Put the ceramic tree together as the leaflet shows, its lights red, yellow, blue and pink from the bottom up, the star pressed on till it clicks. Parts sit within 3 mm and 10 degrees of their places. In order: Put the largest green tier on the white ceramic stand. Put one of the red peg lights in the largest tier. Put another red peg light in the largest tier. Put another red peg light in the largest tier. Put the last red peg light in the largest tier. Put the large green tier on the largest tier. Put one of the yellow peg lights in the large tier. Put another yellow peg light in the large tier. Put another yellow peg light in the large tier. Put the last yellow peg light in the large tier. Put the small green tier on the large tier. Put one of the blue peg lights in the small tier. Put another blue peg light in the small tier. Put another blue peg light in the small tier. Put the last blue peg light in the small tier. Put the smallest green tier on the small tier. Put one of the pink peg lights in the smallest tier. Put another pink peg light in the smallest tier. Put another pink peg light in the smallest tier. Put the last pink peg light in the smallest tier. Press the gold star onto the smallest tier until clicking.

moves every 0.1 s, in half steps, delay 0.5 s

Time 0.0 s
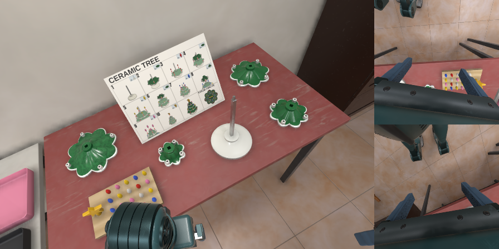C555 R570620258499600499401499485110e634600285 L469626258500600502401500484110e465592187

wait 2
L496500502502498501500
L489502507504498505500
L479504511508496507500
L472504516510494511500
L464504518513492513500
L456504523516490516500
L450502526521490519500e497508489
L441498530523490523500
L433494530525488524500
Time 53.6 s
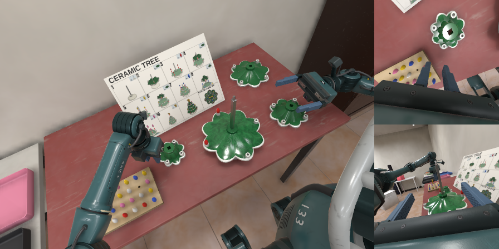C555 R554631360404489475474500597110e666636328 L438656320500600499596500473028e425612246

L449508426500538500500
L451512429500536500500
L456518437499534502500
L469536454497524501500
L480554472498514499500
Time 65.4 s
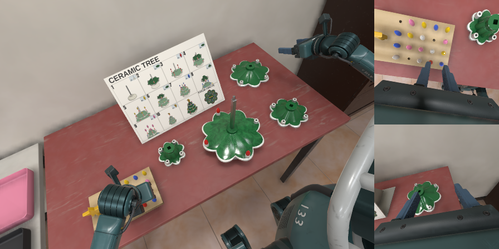C555 R578639432463549579591501541078e650644342 L429661291488596526591500540028e429623204

R502500501502500501495 L500526500
L500518500
R498500499500500500500 L500510500
hold
R500500500
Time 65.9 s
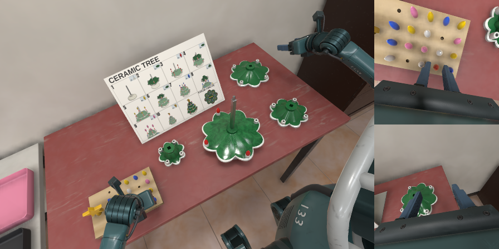C555 R578639435472553580594500533069e644645346 L427674290488596526590500543028e431624200

hold
hold
hold
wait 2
L500502500500498500496
hold
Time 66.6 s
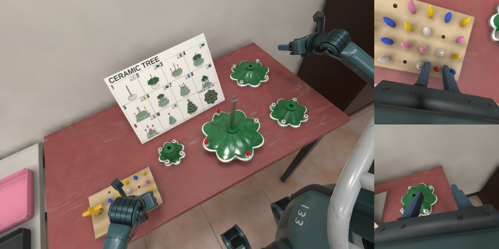C555 R579639435472553580594499534065e644645346 L427677290487596527590500543028e431624200

L500502500500500500496
hold
L500502500500500500505
hold
R500500500 L500502500500500500496
hold
L500502500498500499496
hold
R500500500 L500502500500500500496
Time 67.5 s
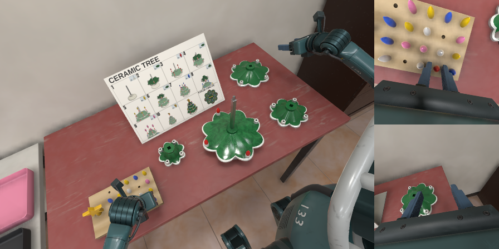C555 R579639435472552580594499534065e644645346 L427677290487596527590500544023e431624200

hold
L500502500500500500496
L500502500500500500505
hold
hold
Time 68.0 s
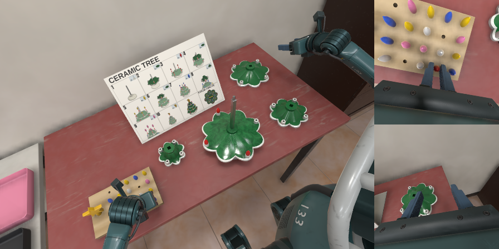C555 R579639435472553580594499534065e644645346 L427677290488596526590500544015e431624200

L500494500
L500486500
L499472502
L500462500
L500450500
L503438502
L518430508
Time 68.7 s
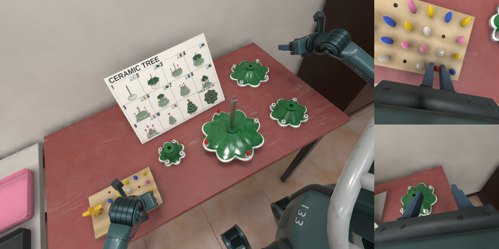C555 R579639435472553580594499534065e644645346 L427677289487596526590500544014e431624200

L539428516
L567448524
Re500498500 L589474530e480472558
L601488534
L602488535
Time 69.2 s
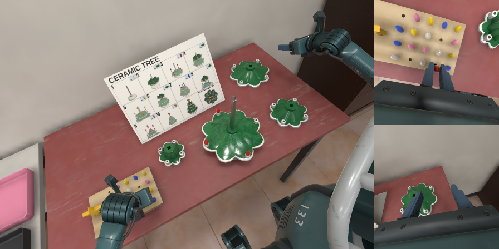C555 R579639435472553580594499534065e644645346 L427666290487596527590500544014e431624200

L604492536
L603492538e494456604
L603492538e504450611
Re497504501 L603490538e513450615
L601490537
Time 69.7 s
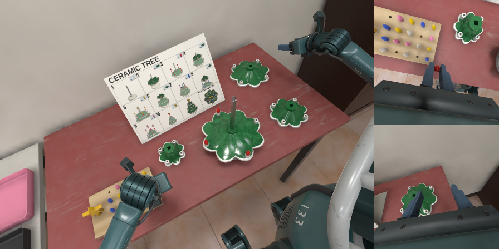C555 R579639435472553580594499534065e644644346 L445654296487596526590500544014e426618214

L602490540
L602490540
L602494540
L598494542e566464600
L599496545e575466593
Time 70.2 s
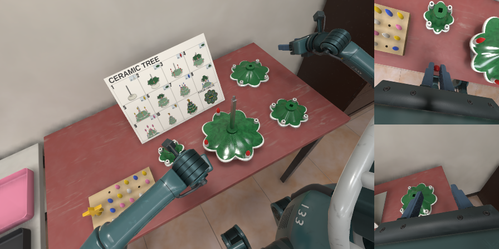C555 R579639435472552580594499534065e644645346 L472652306487596526590500544014e426606242

L598498546
L598500546
L598498546
L598498546
L595500547
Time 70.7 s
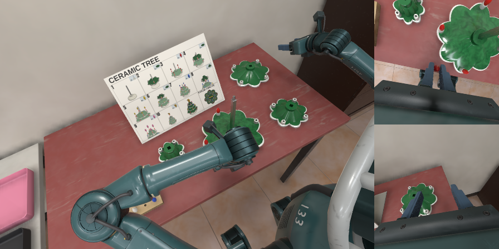C555 R579639435472553580594499534065e644645346 L499650316487596526590500544014e439596272

L592502552
L567504568
L536506584
L495508587
R500500500 L467510583
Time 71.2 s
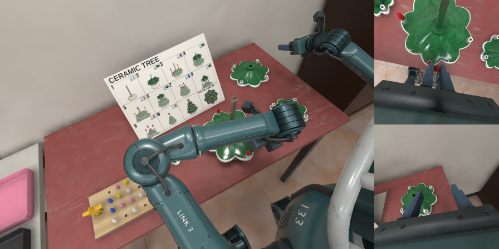C555 R579639435472553580594499534065e644645346 L524650328487596526590501544014e462591293

L459512569
L467516552
L479516532
L487514518
L495508509
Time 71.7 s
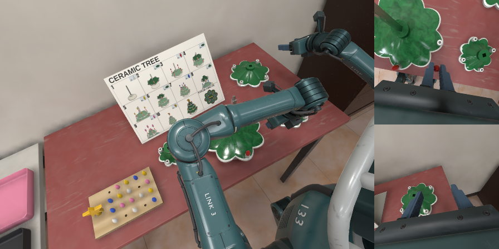C555 R579639435472553580594499534065e644645346 L539651346487596526590500544014e479594302

hold
hold
hold
L501506503
L502512504
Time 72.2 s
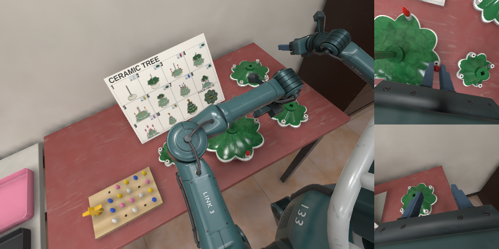C555 R579639435472553580594499534065e644645346 L532655358487596526590500544014e478599303

L501514503
L500514500
L500514500
L500516500
L500516500
L500514500
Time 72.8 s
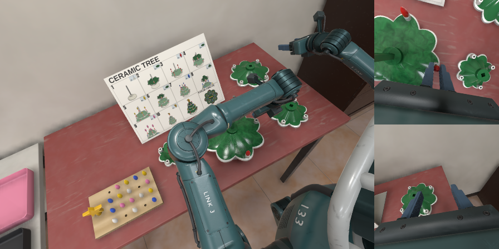C555 R579639435472553580594499534065e644645346 L532656359487596526590500544014e478599304

L500512500
L500514500
L500514500
L500510500
L500506500
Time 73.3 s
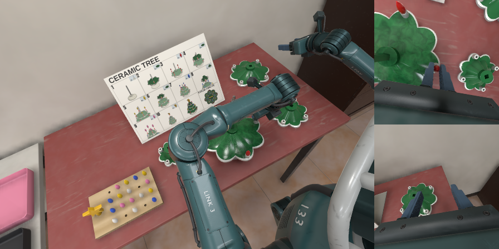C555 R579639435472553580594499534065e644645346 L532660359487596526590500544014e478601304

hold
hold
hold
hold
L500502500
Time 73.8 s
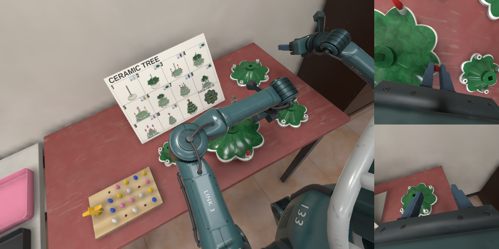C555 R579639435472553580594499534065e644645346 L532663359487596526590500544014e478603305

hold
hold
L500502500500500500515
L500502500500500500514
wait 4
L500492500
L499482502
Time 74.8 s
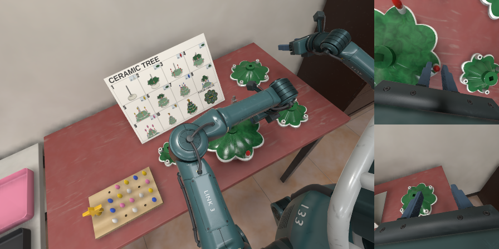C555 R579639435472553580594499534065e644645346 L532664359487596526590500544027e478603305

L499466502
L501454498
L511450486
L520458466
L535472441
L540484421
L519490409e487472483
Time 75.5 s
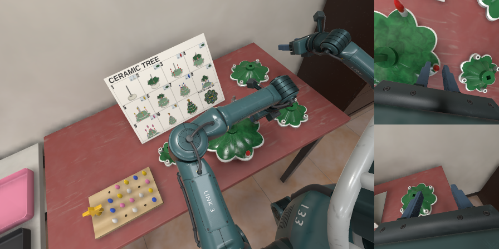C555 R579639435472553580594499534065e644645346 L531660359487596526590500544028e478601304

L483492406
L443496424
L416500438
L402502449
L399500452
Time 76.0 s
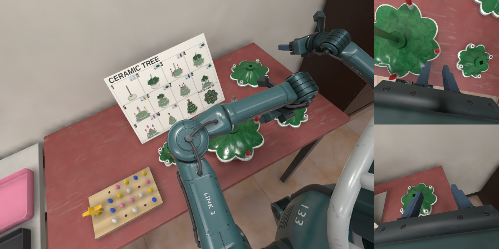C555 R579639435472553580594499534065e644645346 L538651348487595527590500544028e479595302

R496502500 L400500453
R488506500500502500500 L402500454
R475512499500506500500 L403502456498498499500
R464516497500508500500 L400502462497496498500
R449522496500508500500 L396506471495492497500e432526406
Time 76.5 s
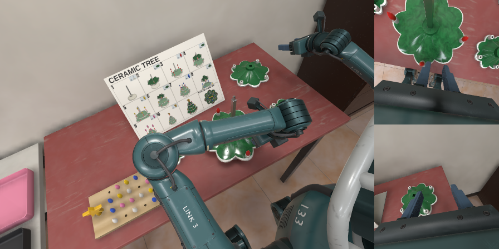C555 R579639435472553580594500534065e644645346 L524650329487595527590499544028e461592292

R439528494500510500500 L396510480493488496500
R429534495500514500500 L397512490491482495500
R421538495500516500500 L394514498490480494500
R421536495500516500500 L393514504488478493500
R427536494500514500500e431510515 L392516506489478491500
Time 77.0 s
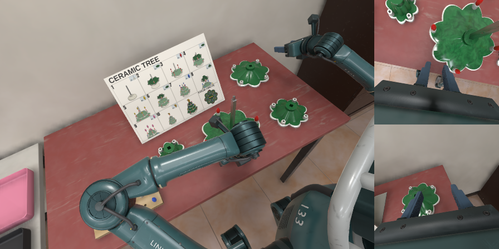C555 R574642435474553581595500531065e640647348 L498650317488596526589499545028e439597271

R443534501500510500500e453496512 L394516507491476492500
R462536510500506500500e471488510 L396516506491476492500
R478536517e486486508 L395514508491478492500
R489536519e496488507 L398516507489478491500
R497526517500500500500e501488505 L403514507490478494500
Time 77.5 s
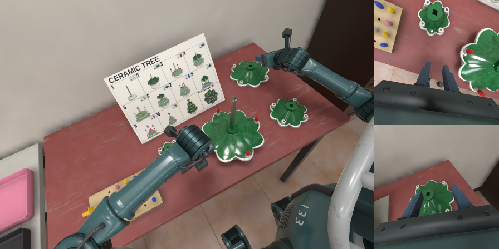C555 R556650433484553583598500519065e623652353 L471653314491598517582498558028e427606251

R500518512e502490504 L411512505491480495500
L425508505493484496500
L441506505493488496500
L460504504497492498500
L477502503498496499500
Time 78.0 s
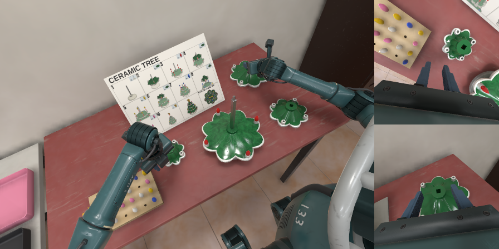C555 R546659436489553584599499514065e616650355 L443657316497600506568498574028e425611242

L490500501500498500500
hold
hold
hold
R499504502
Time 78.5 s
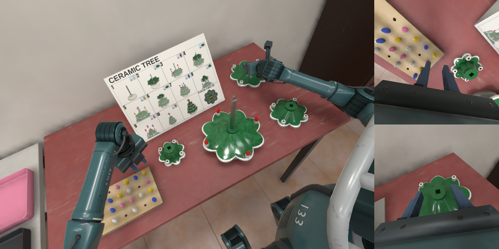C555 R546662437489553584599499514065e616649356 L426660317501600499557500582028e425613243

R499508506
R497516512
R498520515
R497522517
R498522515
R497518512
